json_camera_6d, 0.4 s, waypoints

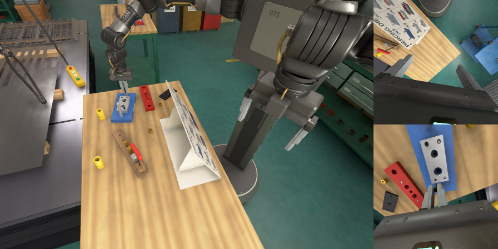R -349 -201 1043, -6 65 75, -100 2 -9, 9. L 180 10 426, -6 65 76, 74 54 -40, 110. Base. Camera 1635, 6 -65 -76
{"right": {"position": [-0.349, -0.201, 1.043], "rotation": [0.076, 0.756, -0.650, -0.995, 0.020, -0.093], "gripper": 0.009}, "left": {"position": [0.180, 0.010, 0.426], "rotation": [0.665, -0.539, 0.518, 0.744, 0.535, -0.399], "gripper": 0.110}, "base": [0.000, 0.000, 0.000]}

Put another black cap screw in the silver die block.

{"right": {"position": [-0.351, -0.182, 1.066], "rotation": [0.077, 0.756, -0.650, -0.995, 0.018, -0.096], "gripper": 0.000}, "left": {"position": [0.180, 0.011, 0.426], "rotation": [0.665, -0.539, 0.517, 0.744, 0.535, -0.399], "gripper": 0.110}, "base": [0.000, 0.000, -0.001]}
